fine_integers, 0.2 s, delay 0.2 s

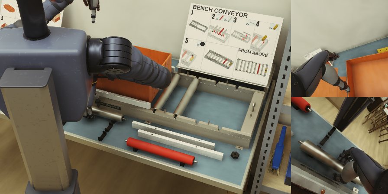R 345 -81 27, 30 -13 -95, -87 36 -33, 48, tips 15 15 124, 21 78 125, 4 78 125, -12 78 122, -27 81 109. L 587 -85 374, 0 0 -100, -100 0 0, 96, tips 15 12 123, 21 -106 124, 4 -106 125, -13 -107 122, -28 -104 102. Base. Camera -959 -361 1132, 78 3 -62, 3 -100 -2
34493,-8071,2706,-16280,24353,-4102,4781,1542,1529,12391,2090,7781,12475,415,7840,12505,-1231,7826,12164,-2750,8072,10940,58689,-8496,37388,-22212,22216,7,9600,1503,1198,12309,2111,-10564,12424,399,-10618,12530,-1256,-10691,12154,-2815,-10436,10223,0,0,0

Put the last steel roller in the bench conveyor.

34496,-8068,2714,-16278,24354,-4104,3585,1500,2147,12395,2087,7214,12476,417,7068,12505,-1230,7025,12168,-2747,7443,10939,58678,-8502,37392,-22213,22215,4,9600,1504,1196,12309,2111,-10564,12424,399,-10617,12531,-1256,-10692,12153,-2814,-10435,10223,20,-3,-1
